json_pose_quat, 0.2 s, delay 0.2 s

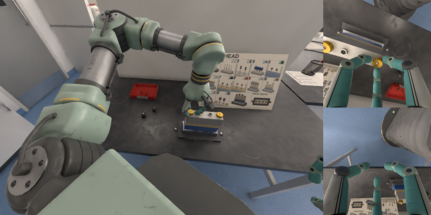R 326 -204 1032, 0 0 -100, 0 100 0, 41, tips 0 -29 146, 24 14 146, -24 14 146. L 428 148 969, 0 0 -100, -98 18 0, 30, tips 0 23 146, 20 -12 146, -20 -12 146. Base. Head 37 46. Camera 90 48 1332, 56 42 -72, 60 -80 0
{"right": {"position": [0.326, -0.204, 1.032], "rotation": [0.001, 0.000, -1.000, 0.000], "gripper": 0.041, "thumb": [0.000, -0.029, 0.146], "index": [0.024, 0.014, 0.146], "middle": [-0.024, 0.014, 0.146]}, "left": {"position": [0.428, 0.148, 0.969], "rotation": [0.000, -0.642, 0.767, 0.002], "gripper": 0.030, "thumb": [0.000, 0.023, 0.146], "index": [0.020, -0.012, 0.146], "middle": [-0.020, -0.012, 0.146]}, "base": [0.000, 0.000, 0.000], "head": [0.642, 0.800]}

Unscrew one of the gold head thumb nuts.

{"right": {"index": [0.025, 0.014, 0.147], "middle": [-0.025, 0.014, 0.147]}, "left": {"rotation": [0.000, -0.636, 0.772, 0.002], "gripper": 0.025, "thumb": [0.000, 0.019, 0.146], "index": [0.016, -0.010, 0.146], "middle": [-0.016, -0.010, 0.146]}, "head": [0.640, 0.800]}
